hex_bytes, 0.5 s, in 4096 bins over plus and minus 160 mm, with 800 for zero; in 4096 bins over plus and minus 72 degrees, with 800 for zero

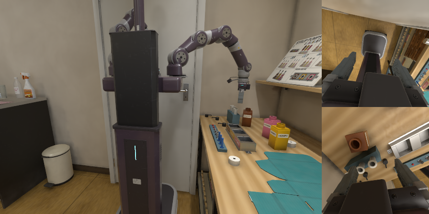R 558 198 1027, -1 100 0, -49 0 -87, 94. L -61 94 1189, 0 100 0, 98 0 -19, 94. Base. Camera 394, 0 23 97, 100 1 0

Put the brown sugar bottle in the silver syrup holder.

A545E49507FD807800262805805801800800800000800800800
